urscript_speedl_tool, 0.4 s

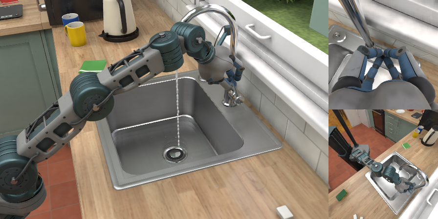R 182 572 986, 54 73 42, 9 44 -89, 11, tips 0 -16 157, 15 0 158, 0 14 157, -14 0 157. Camera 1623, -2 57 82, 100 4 0

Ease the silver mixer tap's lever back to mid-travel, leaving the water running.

speedl(in_tool([0.004, 0.002, -0.133, 0.00, 0.00, 0.00]), a=5)
rq_move(173)
set_thumb([0.000, -0.047, 0.000])
set_index([0.043, 0.000, -0.001])
set_middle([0.000, 0.044, 0.001])
set_ring([-0.045, 0.000, 0.001])
